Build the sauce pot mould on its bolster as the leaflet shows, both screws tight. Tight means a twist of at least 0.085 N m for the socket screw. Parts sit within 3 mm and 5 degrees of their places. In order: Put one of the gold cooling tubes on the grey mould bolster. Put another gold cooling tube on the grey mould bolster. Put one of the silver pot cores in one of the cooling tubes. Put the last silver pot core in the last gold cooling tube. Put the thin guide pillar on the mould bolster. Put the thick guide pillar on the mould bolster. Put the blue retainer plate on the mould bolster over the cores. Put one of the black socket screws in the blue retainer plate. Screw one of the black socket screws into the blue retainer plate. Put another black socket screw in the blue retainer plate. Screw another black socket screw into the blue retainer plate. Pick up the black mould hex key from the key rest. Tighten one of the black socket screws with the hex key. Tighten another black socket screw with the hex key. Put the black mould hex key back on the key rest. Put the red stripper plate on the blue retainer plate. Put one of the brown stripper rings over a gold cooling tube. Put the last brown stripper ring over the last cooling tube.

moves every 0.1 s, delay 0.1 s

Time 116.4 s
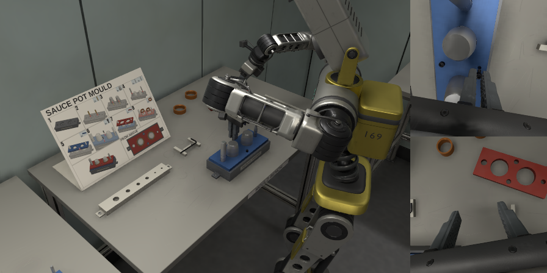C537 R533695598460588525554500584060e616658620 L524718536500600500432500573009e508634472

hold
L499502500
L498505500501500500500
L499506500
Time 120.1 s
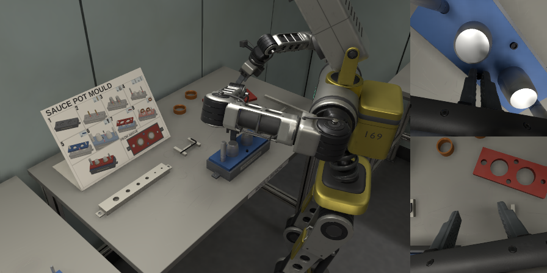C537 R533695598460588525554500584060e616658620 L524724536500600501474501403009e506646470

L498501500500561501500
L499501501500561501500e500499500
L499501501500556501510
L499501501500535501506
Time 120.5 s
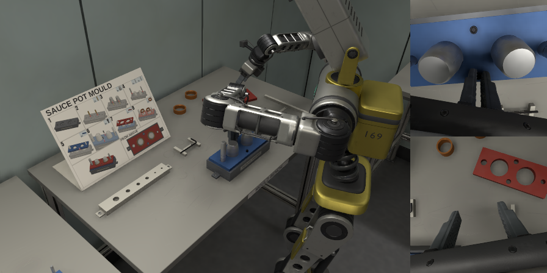C537 R533695598460588525554500584060e616657620 L524725536500600500408500460009e506646470

hold
L500500500500502500500
L500499500500496500500
L500499500500475500500
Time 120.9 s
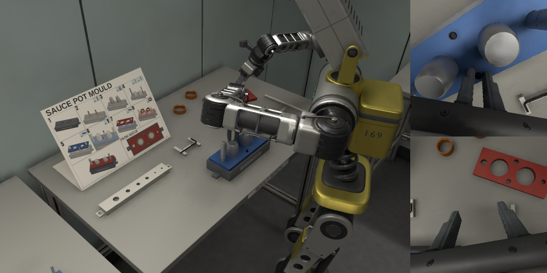C537 R533695598460588525554500584060e616657620 L524725536500600500400500490015e506646470

L500500500500453500500
L500500500500442500500
L500500500500440500500e501497502
L499500501501440500500
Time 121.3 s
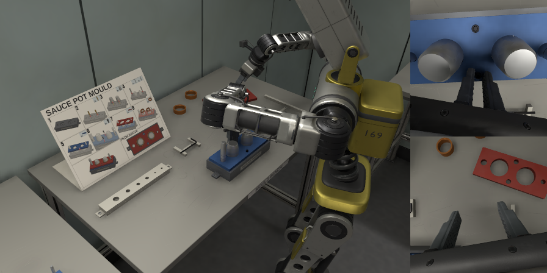C537 R533695598460588525554500584060e616657620 L524725536499600500422500437015e506646470

L499500500501440500500
L499500499500440500500
L500500499500441499500
L500500500500441499500e501495502
